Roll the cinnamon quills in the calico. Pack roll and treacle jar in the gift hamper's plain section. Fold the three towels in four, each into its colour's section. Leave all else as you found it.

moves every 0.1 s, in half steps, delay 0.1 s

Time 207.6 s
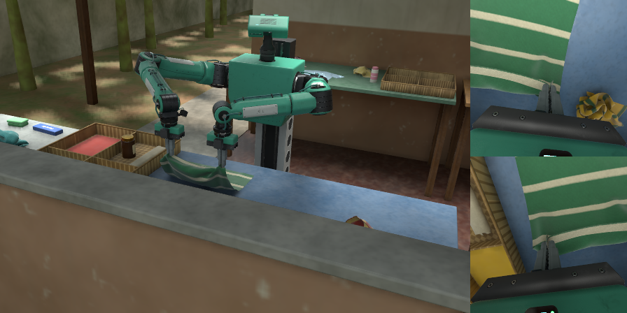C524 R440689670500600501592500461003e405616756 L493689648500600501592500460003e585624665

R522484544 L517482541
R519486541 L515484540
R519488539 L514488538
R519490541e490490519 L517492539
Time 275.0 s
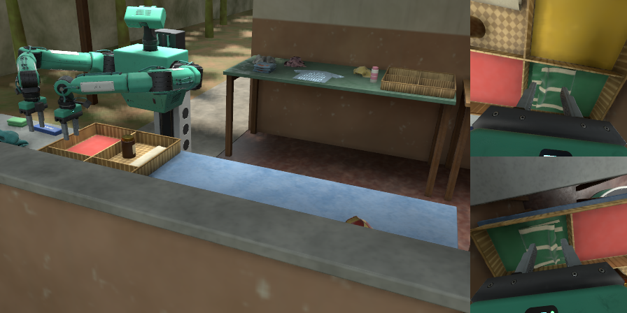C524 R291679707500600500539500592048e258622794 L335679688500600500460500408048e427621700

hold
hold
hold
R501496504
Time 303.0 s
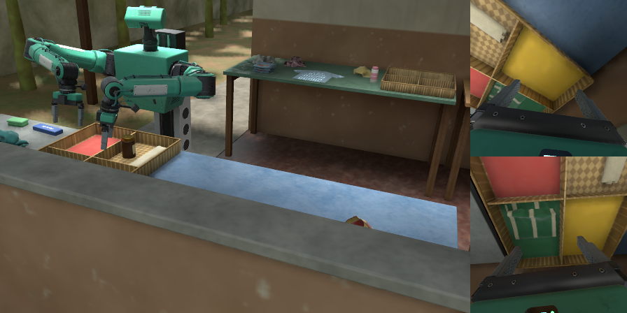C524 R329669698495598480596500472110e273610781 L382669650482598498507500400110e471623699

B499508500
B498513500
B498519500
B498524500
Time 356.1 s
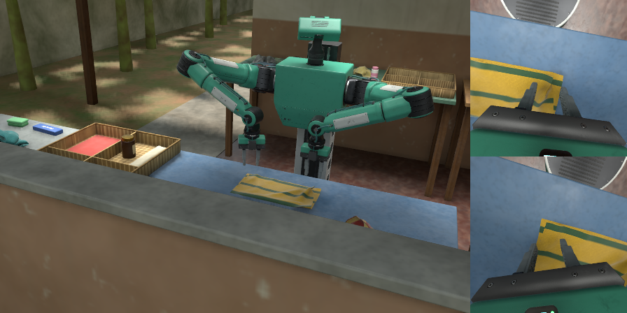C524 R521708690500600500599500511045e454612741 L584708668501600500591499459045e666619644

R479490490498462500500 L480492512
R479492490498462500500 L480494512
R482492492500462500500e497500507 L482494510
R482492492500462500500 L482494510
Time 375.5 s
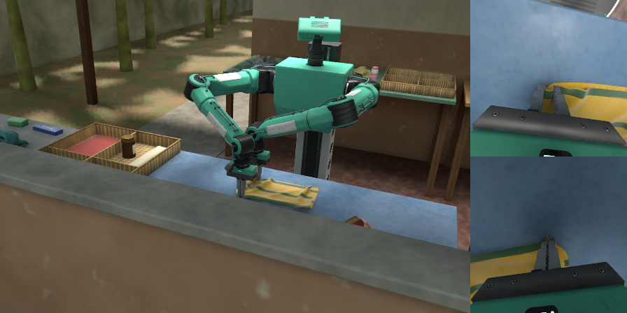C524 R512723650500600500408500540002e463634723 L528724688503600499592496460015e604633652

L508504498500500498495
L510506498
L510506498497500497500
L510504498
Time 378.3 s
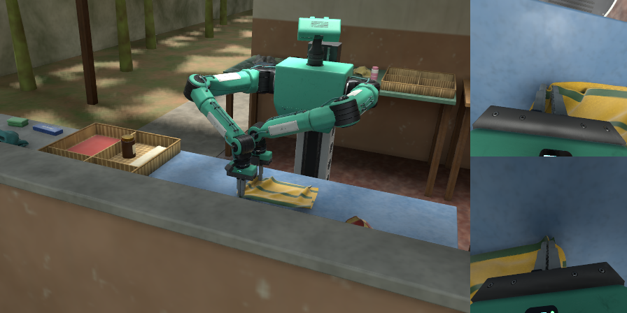C524 R512723650500600500408500540002e463634723 L531724687504600498592496460011e606633651

hold
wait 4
L504504499500500500500
L502504502500500500514
L500504502500500500505
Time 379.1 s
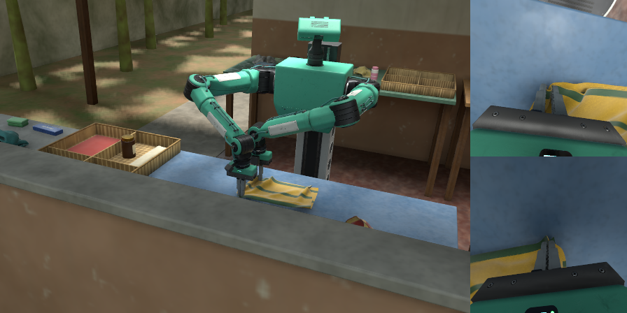C524 R512723650500600500408500540002e463634723 L531724687504600498592496460014e606633651

L498504502500500500507
L497504503
L497504503
L497504503500500500504
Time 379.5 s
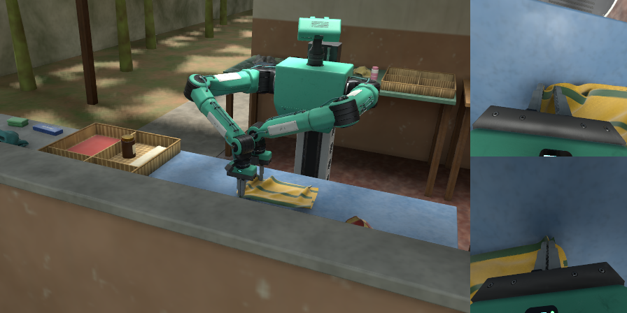C524 R512723650500600500408500540002e463634723 L530724687504600498592496460021e605633652

L497504503500500500510
L497504505500500502500
L495504505500500502505
hold
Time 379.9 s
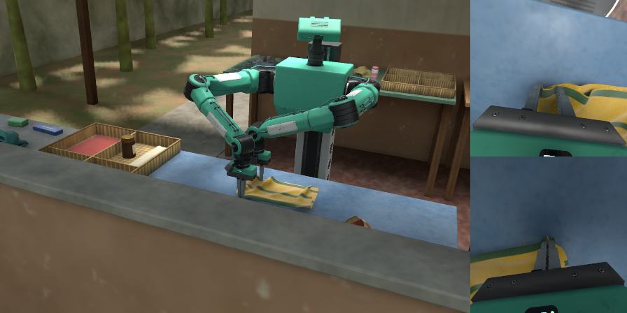C524 R512723650500600500408500540002e463634723 L529724688503600499592497460036e605634652

L497504503500500500505
L497504503
L497504505500500500505
L495504505
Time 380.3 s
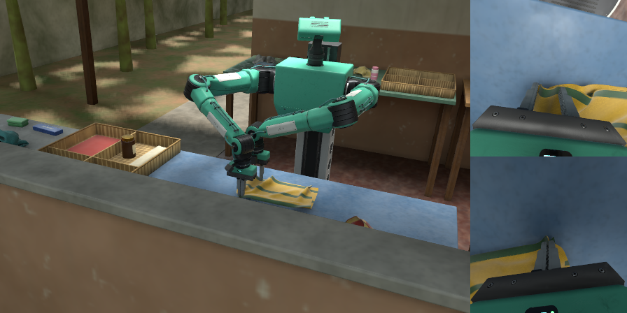C524 R512723650500600500408500540002e463634723 L528724688502600499592497460045e604634652

hold
L500504502500502500500
hold
hold
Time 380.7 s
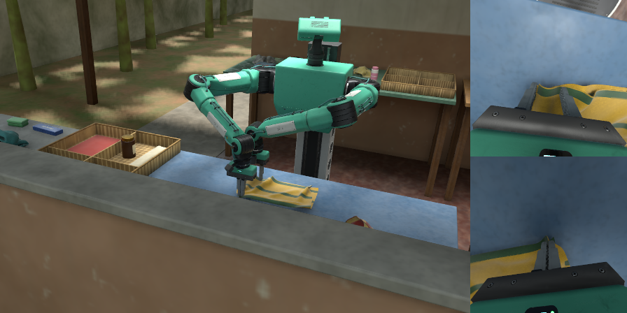C524 R512723650500600500408500540002e463634723 L527724688502600499592498460045e604634652

hold
L498506502500500500505
L497506503500500500510
L497506503
L497506503500500500500
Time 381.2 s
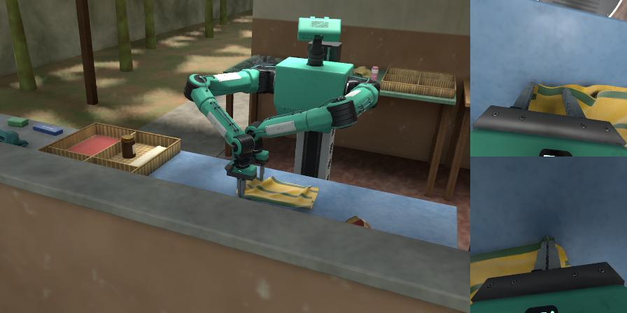C524 R512723650500600500408500540002e463634723 L526724689502600499592498460055e603634653

hold
L498504502
L500502502499500494500
L500500502496500491500
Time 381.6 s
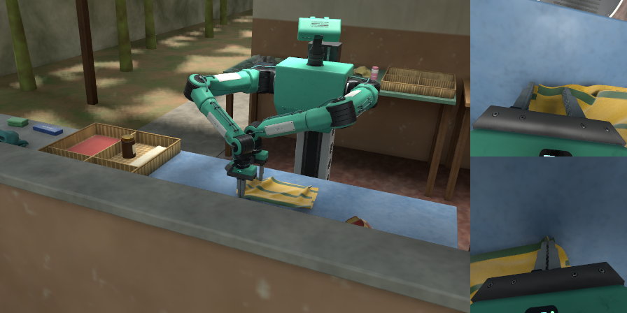C524 R512723650500600500408500540002e463634723 L526724689503600499592497460055e602635653

L502500502496500493500
L502502502499500496495
L500504502
L498504502500500500492
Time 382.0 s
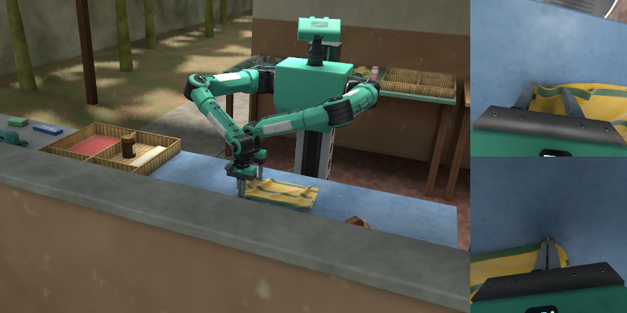C524 R512723650500600500408500540002e463634723 L525724689506600498591494460050e600634654

L498504502
L498504502
hold
hold
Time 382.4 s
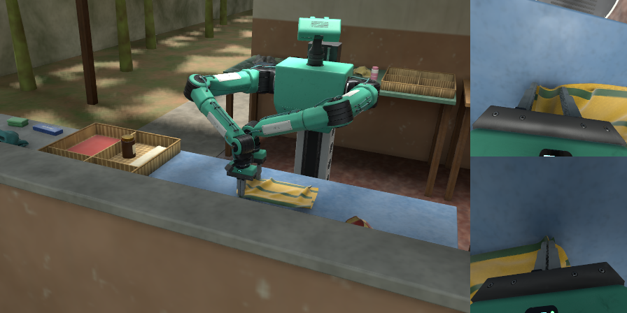C524 R512723650500600500408500540002e463634723 L525724689506600498592494460046e600634654

L502506502501500504500
L502508502502500508500
hold
hold
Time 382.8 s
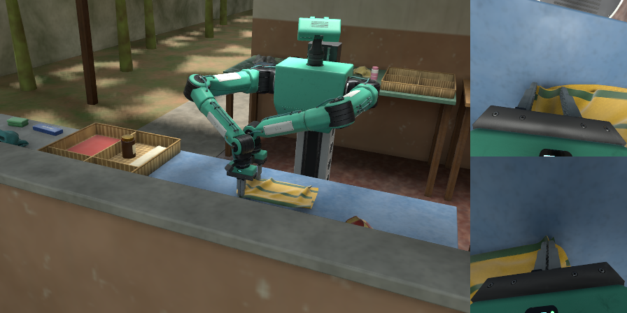C524 R512723650500600500408500540002e463634723 L525724689502600499592498460046e602635653

hold
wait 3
L502506502502500500495
L504504501
L506504499500500500495
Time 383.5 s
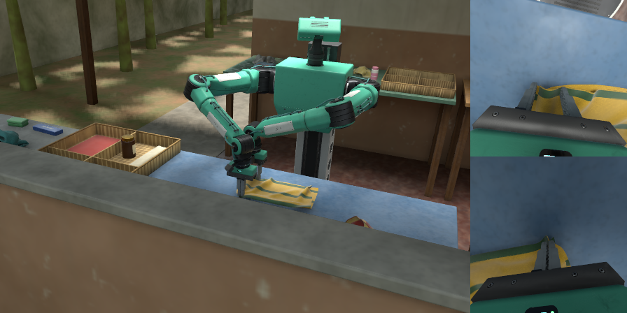C524 R512723650500600500408500540002e463634723 L525724689502600500592498460041e602635653

L508506498
L508506498500500498496
L508504498
L508504498500500500495
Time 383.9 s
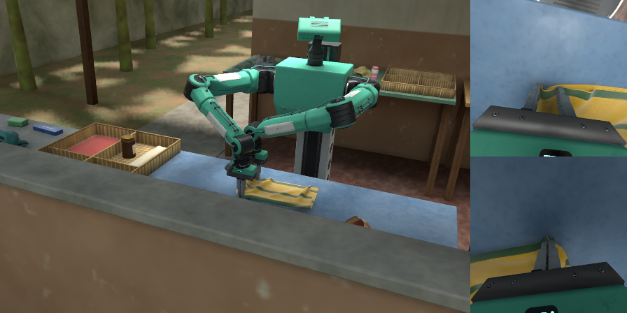C524 R512723650500600500408500540002e463634723 L526724689502600500592498460032e603635653

L508506498
L508506498500500498495
L508504498
L508504498500500498496
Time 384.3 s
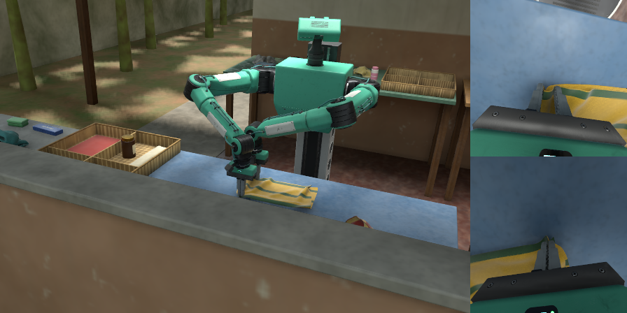C524 R512723650500600500408500540002e463634723 L526724689503600499592497460022e603635653

L508506498
L508506498498500498495
L508504498
L508504498500500498495
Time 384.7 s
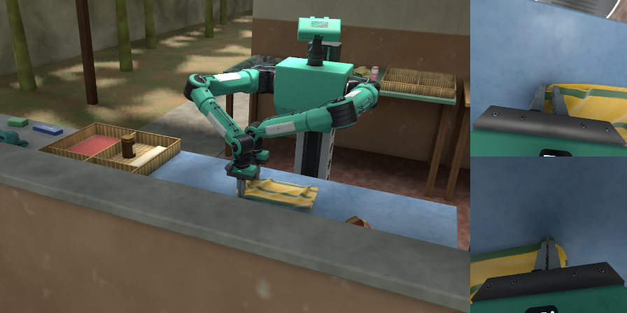C524 R512723650500600500408500540002e463634723 L527724688504600498592496460014e603634653

L507506496
L508506498499500496500
L508504498
L508504498500502498496
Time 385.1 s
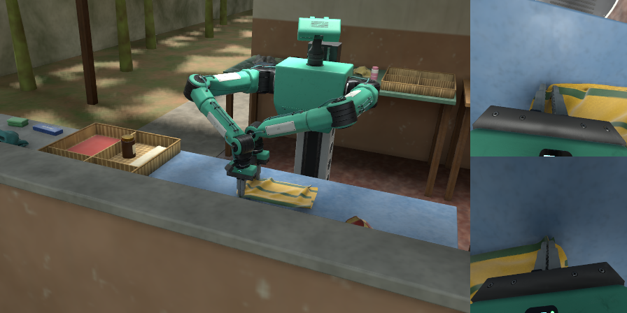C524 R512723650500600500408500540002e463634723 L528724688505600498592495460012e603634653

L509506496
L509506496500500498504
L508504498
hold
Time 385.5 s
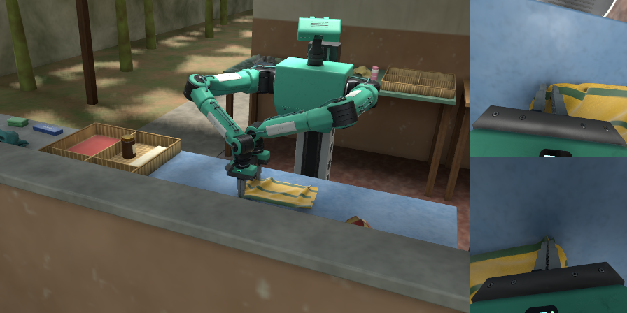C524 R512723650500600500408500540002e463634723 L529724688506600498591494460012e604634652

L504506499
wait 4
L504504499
hold
L502504502498500500514
L500504502498500500506
L497504503500500500505
L497504503502500502500
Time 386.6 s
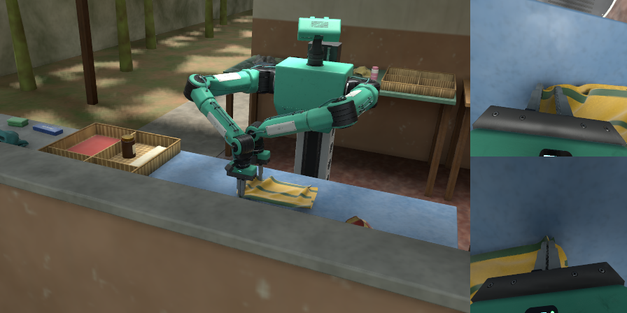C524 R512723650500600500408500540002e463634723 L529724688505600498591494460018e604634652

L497504503500500502506
L495504503500500502500
L493504506500500502506
L495504505
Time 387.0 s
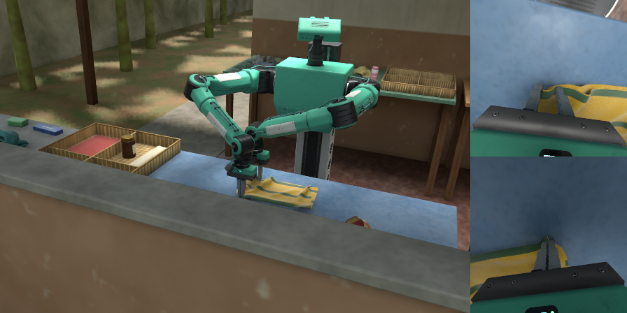C524 R512723650500600500408500540002e463634723 L527724688504600499592496460034e604635652

L495504505500500500506
L495504503
L495504503500500502506
L495502503
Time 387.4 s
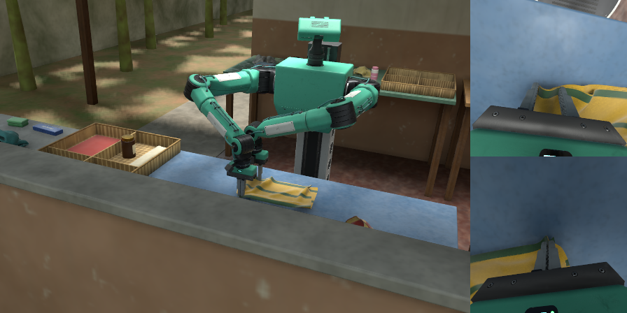C524 R512723650500600500408500540002e463634723 L526724689503600499592497460046e603635653

L495502505500500500506
L495502505
L495502505500500500506
L495502505
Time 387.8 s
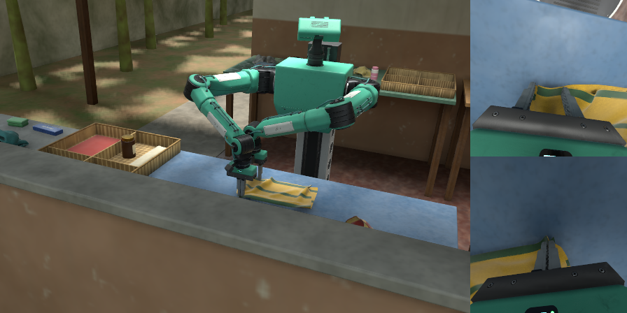C524 R512723650500600500408500540002e463634723 L525724689502600499592497460057e602636653

L497502503
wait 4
L500502502
L502498502
L502496502
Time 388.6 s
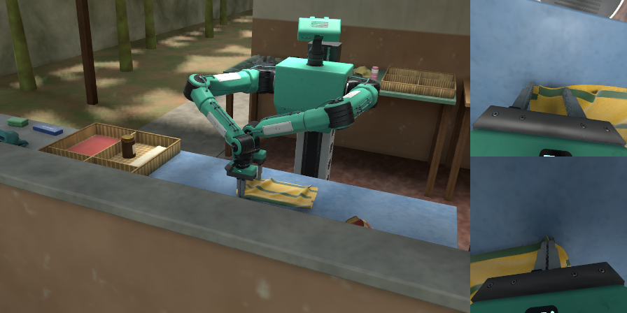C524 R512723650500600500408500540002e463634723 L524724690502600499592498460057e601636653

L500494502
L500490502
L500486502500502502494
L500484500
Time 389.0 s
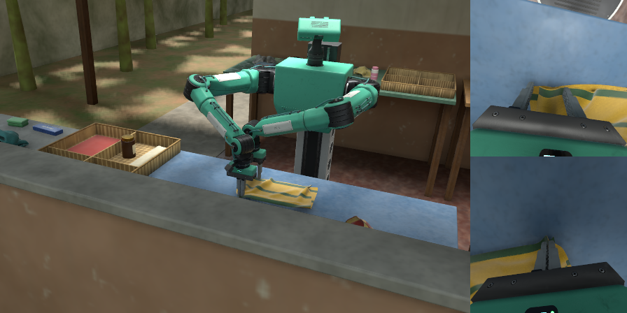C524 R512723650500600500408500540002e463634723 L524722690502600500591498460054e602635653

L498482500500500500493
L498482500500498500493
L498484502
L498490500500500500500
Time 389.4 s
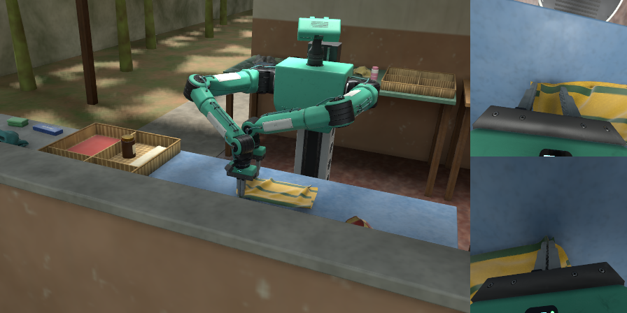C524 R512723650500600500408500540002e463634723 L523719690502600500592498460044e602634653

hold
hold
hold
L498502500
L493508497
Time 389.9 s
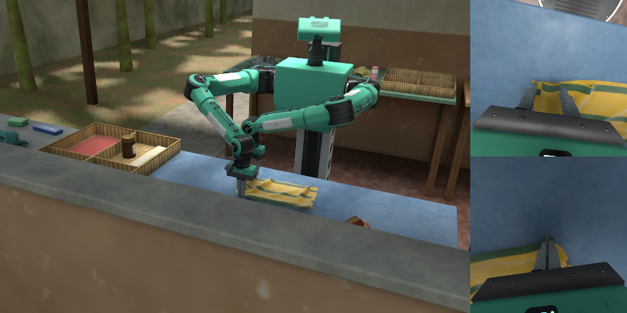C524 R512723650500600500408500540002e463634723 L522719690502600500592498460044e601634654

L491510496
L491508498
L496506499498500500500
L500508500
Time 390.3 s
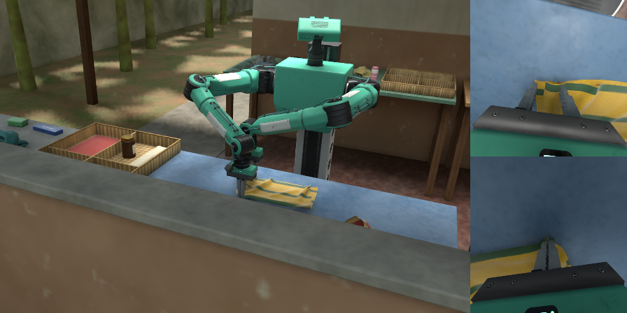C524 R512723650500600500408500540002e463634723 L520721689502600499592498460044e599635655

L502508500
L502508500
L502508502
L502508502
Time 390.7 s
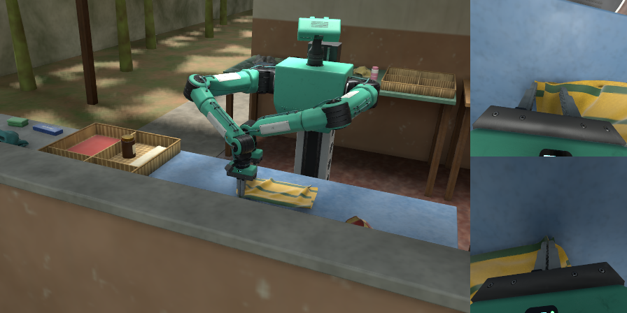C524 R512723650500600500408500540002e463634723 L520723689502600499592498460044e599637655

L502506502
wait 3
L502502500
L502504500
hold
L502506500500500500495
L504506499
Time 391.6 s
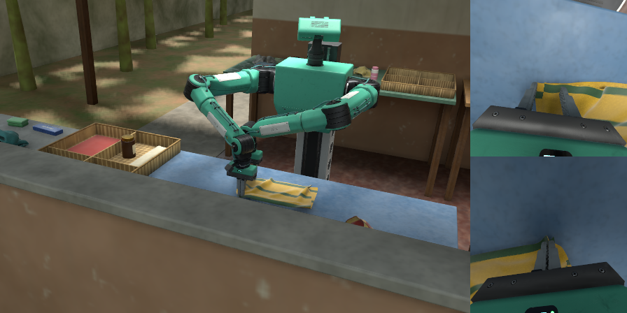C524 R512723650500600500408500540002e463634723 L520724689502600499592498460044e599638655

L506506499500500500493
L508504498500500500496
L510504498500500498493
L510506498
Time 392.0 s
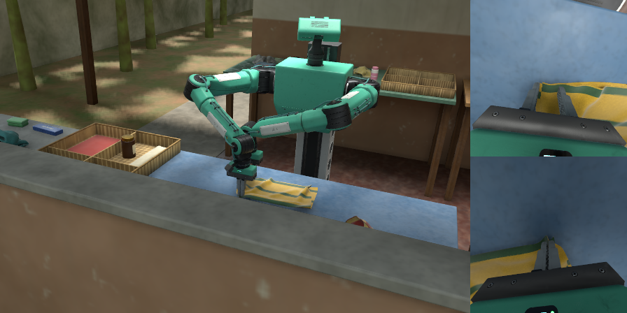C524 R512724650500600500408500540002e463634723 L521724689502600499592498460031e600637654

L508506498500500500496
L508506498
L508504498500500498495
L510506498
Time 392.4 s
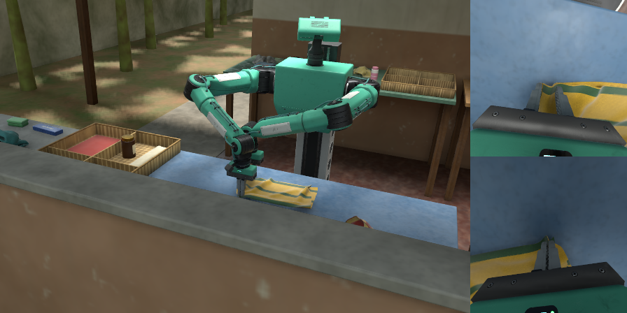C524 R512723650500600500408500540002e463634723 L522724688503600499592497460022e600637654

L508506498498500498496
L510504498
L508504498500500498495
L508506498
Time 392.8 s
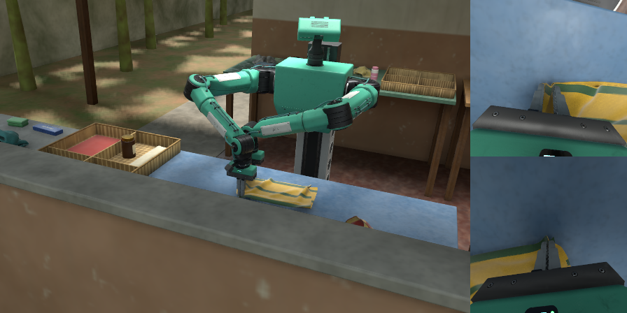C524 R512723650500600500408500540002e463634723 L523724688504600498592496460013e600637654

L508506498500500498497
L510506498
L508506498500500498497
L510504498
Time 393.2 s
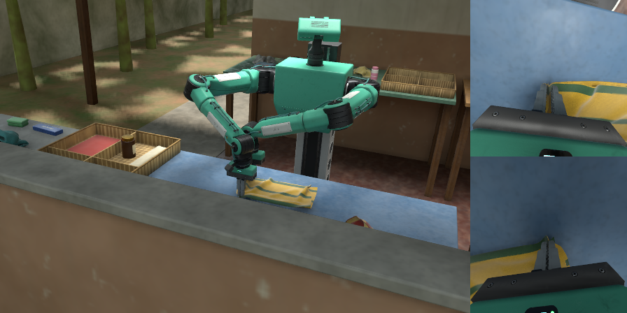C524 R512723650500600500408500540002e463634723 L523724688505600498591495460006e601637654

L508506498498500498497
L507506496
L508506498500500498500
hold
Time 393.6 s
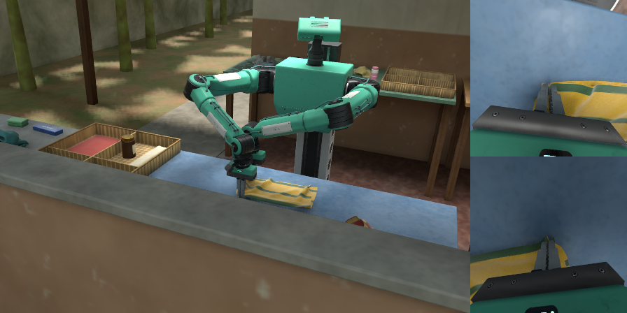C524 R512723651500600500408500540002e463634723 L524724687505600497591494460005e601637654

L506506499
L506504499500500500504
hold
L504506499
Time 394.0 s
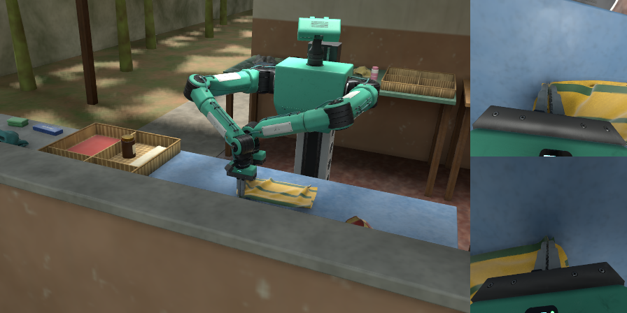C524 R512723650500600500408500540002e463634723 L524724687505600498591495460006e601637653

hold
hold
R502484500500498500500 L508492498
R502470500 L510476498500498502500
R504462499500498500500 L510466500501496504500
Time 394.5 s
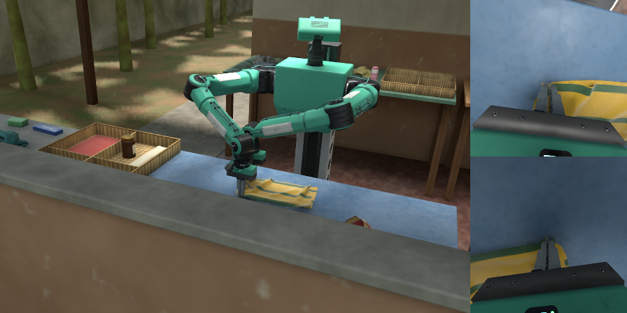C524 R512722650500600500408500539002e463633723 L525723687505600498591494460006e603635653

R504462499500496500500 L510462500501496504500
R504464499 L508462500
R504464501500498500500 L508462500503498503500
R504464501500496502500e504480499 L508462498
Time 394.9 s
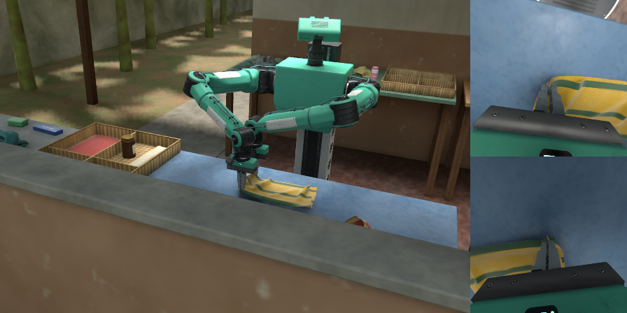C524 R512714650500600500407500538002e463629724 L527715686503600499592497462006e607631651

R504466501e506480499 L508464498501498504500
R504480501 L506478501e510486498
R502492502
hold
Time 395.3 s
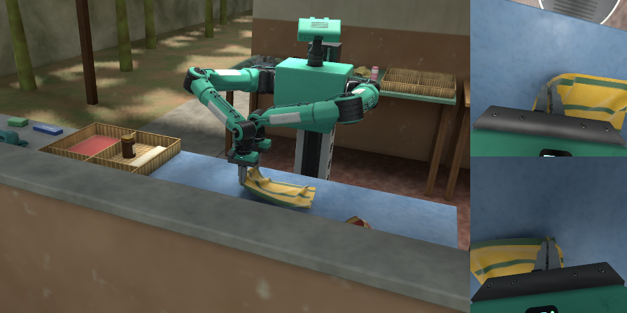C524 R513708650500600500407499536002e463626724 L528709686500600499593499463006e609628650

hold
hold
R510476498500502500500 L510474498
R515454495500504500500 L517448494500502500500
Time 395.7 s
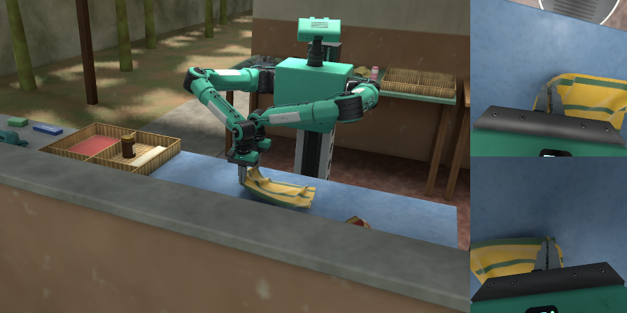C524 R512708650500600501407500536002e463625724 L528709686501600500593499463006e610627650

R519442492498504500500 L523438493502504500500
R519442494498504500500 L523442493502504500500
R517442494500506500500e513472493 L521442491500504500500e527470494
R519444494e515472493 L523444491500504500500e528468496
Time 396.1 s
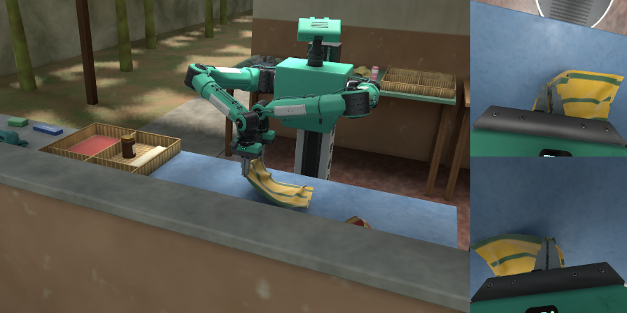C524 R516696648500600500408500539002e465620724 L532696684500600500592500460006e616621649

R521444493500504500500e515476493 L523442493500504502500e530472496
R520446496500506500500e515478495 L525444495502506500500e530476496
R514440497500514500500e512472497 L528440490500512500500
R512434499500520500500e513470501 L534436487500520500500
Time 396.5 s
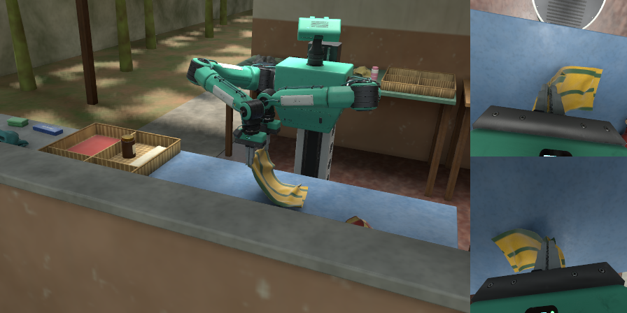C524 R520684647500600500410500544002e468613723 L537684682500600501590500456006e623613648

R515430501500522500500e513468501 L537432484500522500500
R515430503500522500500e515468501 L539432481500522500500
R511428502500522500500e515468503 L539430483500522500500
R511430502500524500500e517470502 L539432483500524498500
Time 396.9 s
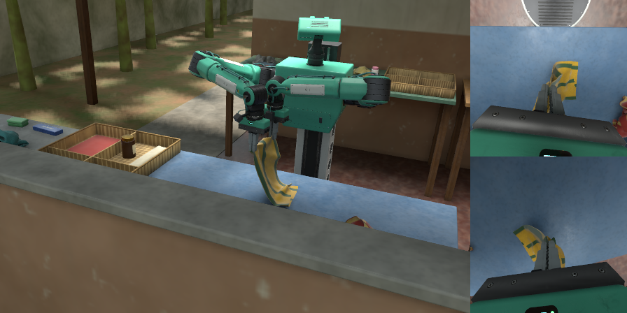C524 R522669647500600499419500558002e470605725 L545669678499600501581501442005e634608647

R512428499500524500500e518468500 L539430483500524498500
R513432501500522500500e518468500 L539430483500524500500
R510444508500526500500 L535440482500526500500
R505454513500530500500 L527452482500528498500
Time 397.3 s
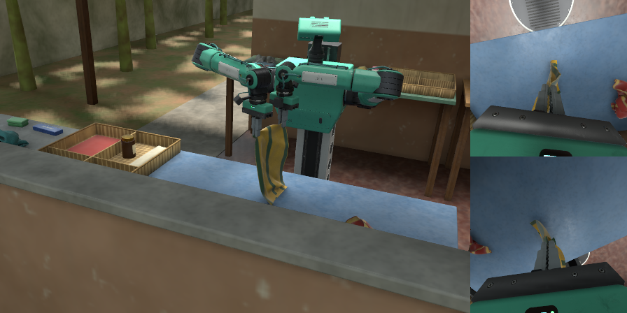C524 R524654647500600499430500572002e474598726 L553654674499600501569501428005e643604648

R501460516500530500500 L519458482500530498500
R502460518500530500500 L517458482500530500500
R504458520500528500500 L519460482500530500500
R506454519500530500500e509472512 L520460481500530500500
